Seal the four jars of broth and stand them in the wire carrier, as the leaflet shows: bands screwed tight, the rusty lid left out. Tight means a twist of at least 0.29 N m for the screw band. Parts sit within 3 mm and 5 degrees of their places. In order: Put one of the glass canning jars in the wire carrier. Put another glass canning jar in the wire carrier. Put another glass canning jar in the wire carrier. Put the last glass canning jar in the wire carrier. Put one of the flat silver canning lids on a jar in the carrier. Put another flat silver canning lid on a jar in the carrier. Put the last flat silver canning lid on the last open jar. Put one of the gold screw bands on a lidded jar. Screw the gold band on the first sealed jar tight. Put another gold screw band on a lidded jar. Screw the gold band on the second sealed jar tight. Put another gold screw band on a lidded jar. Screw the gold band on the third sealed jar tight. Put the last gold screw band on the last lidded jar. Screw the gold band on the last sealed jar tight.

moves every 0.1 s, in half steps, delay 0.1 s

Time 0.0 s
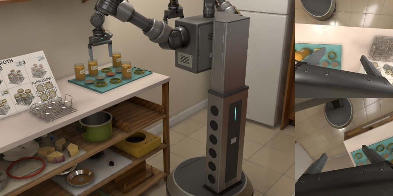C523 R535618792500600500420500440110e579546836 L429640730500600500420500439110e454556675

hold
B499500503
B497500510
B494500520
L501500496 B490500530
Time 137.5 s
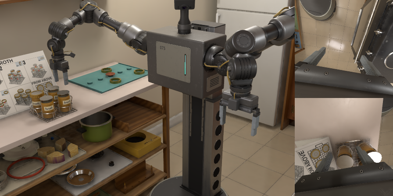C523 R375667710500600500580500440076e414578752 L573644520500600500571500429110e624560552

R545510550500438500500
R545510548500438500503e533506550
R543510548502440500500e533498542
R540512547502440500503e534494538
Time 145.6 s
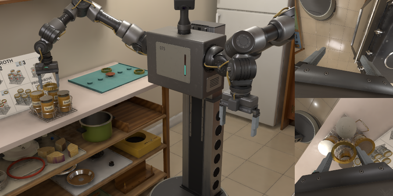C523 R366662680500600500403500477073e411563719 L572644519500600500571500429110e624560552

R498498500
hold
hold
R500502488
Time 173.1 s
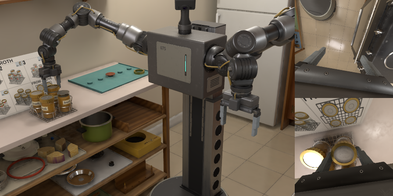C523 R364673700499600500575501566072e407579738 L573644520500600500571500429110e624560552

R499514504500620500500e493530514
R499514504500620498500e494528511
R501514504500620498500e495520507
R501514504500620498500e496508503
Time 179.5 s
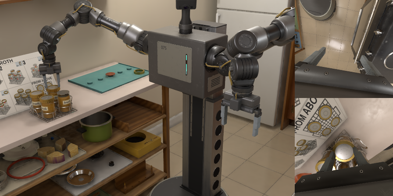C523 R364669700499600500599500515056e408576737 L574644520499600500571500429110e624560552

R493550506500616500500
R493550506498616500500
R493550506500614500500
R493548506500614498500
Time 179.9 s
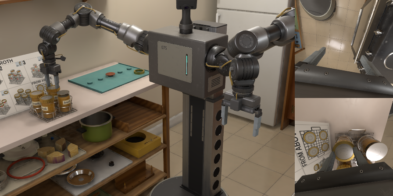C523 R364669700499600500581500441056e407580739 L574644520499600500571501429110e624560552

R493548507500614498500
R494548509500598498500
R496548509500576498500
R496548509502550498500
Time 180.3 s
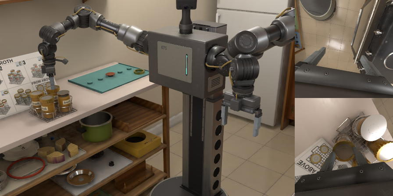C523 R364669700499600500523500403056e406583741 L574644520499600500571501429110e624560552

R495548507502532498500
R495548507499520496500
R494548509499512496500
hold
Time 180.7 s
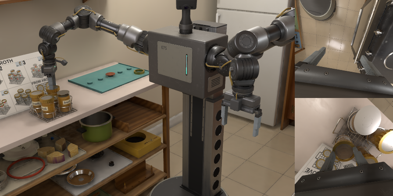C523 R364669700499600500504500400056e406584741 L574644519499600500571501429110e624560552

hold
R497536507500504498500
R499524504
R498516502e502494500
R500510502
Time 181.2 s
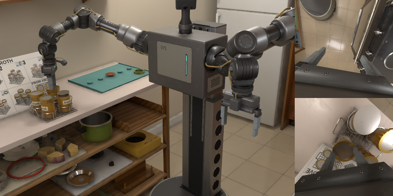C523 R364669700499600500503500400056e406583741 L573644520500600500571500429110e624560552

R500508502
hold
hold
R502508502
R505508503
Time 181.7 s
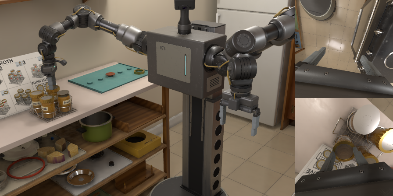C523 R364669700500600500502500400056e407582741 L573644520500600500571500429110e624560552

R505502503
R503494504
R502480502
R505466503e512470500
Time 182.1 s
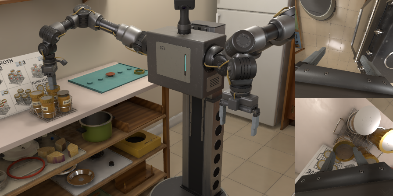C523 R365669700500600500502500400056e407582742 L573644520500600500571500429110e624560552

R518468519500498500500e520468516
R534480538500492500505e528476539
R554494562500478500500e538488568
R567504576500464500509e549488580
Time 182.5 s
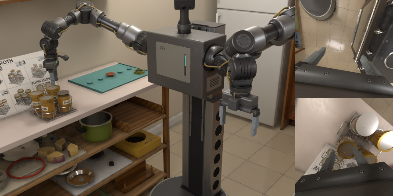C523 R368663704500600500504500400056e411577745 L573644519500600500571500429110e624560552

R575510585502452500500e558484582
R577514586502444500504e562494585
R577514584502440500500e564506585
R574516581500440498504e565504577
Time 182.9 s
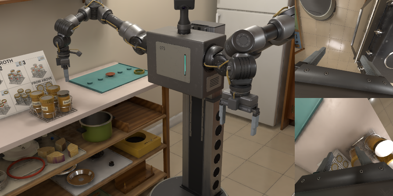C523 R382665720499600500534500406069e422575762 L573644520500600500571500429110e624560552

R571516579502440498500e568488562
R567514578502440500504
R567512576502438500500
R564510573502438500504
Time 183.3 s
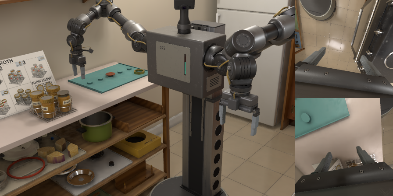C523 R396668735500600500569500428077e436573776 L572644520500600500571500429110e624560552

R561510569502440500500
R559512569500440500503
R559514568500440498500
R561514567500438500504
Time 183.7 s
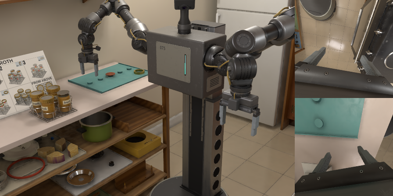C523 R409670749500600500593500463084e450569783 L573644520500600500571500429110e624560552

R558512566500438500500
R558510564500438500500
R558512564502440500500
R558514566502438500500
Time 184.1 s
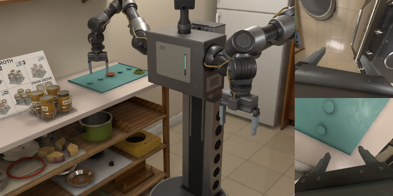C523 R420673762500600499600500505088e464566787 L573644520500600500571500429110e624560552

R558514566500438500500
R558514564500440500500
R560514565500438500500
R560514565502438500500
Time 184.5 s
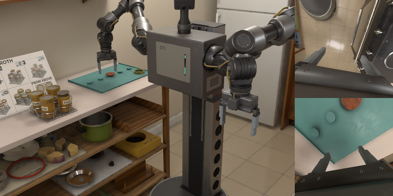C523 R432676775500600500589500545088e478565790 L573644520500600500571500429110e624560552

R560514565502440500500
R561514567500440500500e513458475
R561514569500440500500e474434454
R562512573502440500500e465444458
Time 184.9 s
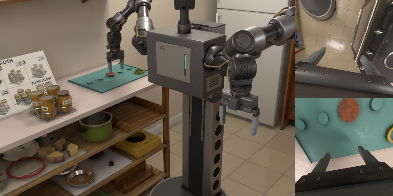C523 R444679788500600499563501578088e487563790 L573644520500600500571500429110e624560552

R564514575500440500500e475474477
R571516579500438500500e475488487
R576518582500438500500e466500495
R577518584500440500500e475514507
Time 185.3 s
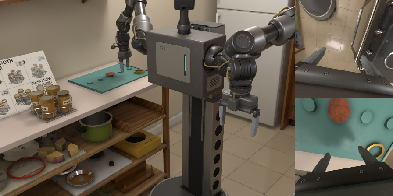C523 R457682803500600500526500597088e481556784 L573644520500600500571500429110e624560552

R572514583500446502500e500524518
R567514576500454502500e519528525
R556512562502466500500e523526522
R539510543502476500500
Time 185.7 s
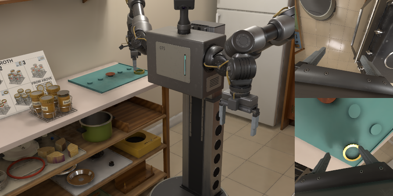C523 R472685820500600499488501599088e479560787 L572644520500600500571500429110e624560552

R519504521
R507500507
R500500500
hold
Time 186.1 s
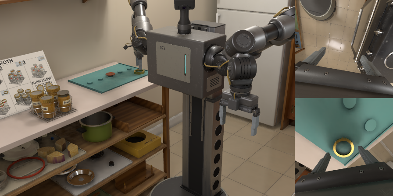C523 R477686825500600500478500598088e482562789 L573644520500600500571500429110e624560552

hold
R500510500
R498520500
R498530500
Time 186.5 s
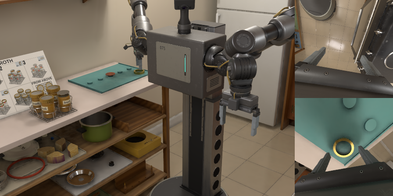C523 R477686825500600500478500598088e482563789 L573644520500600500571500429110e624560552

R498534500
R500530498
R500524498
R500514500
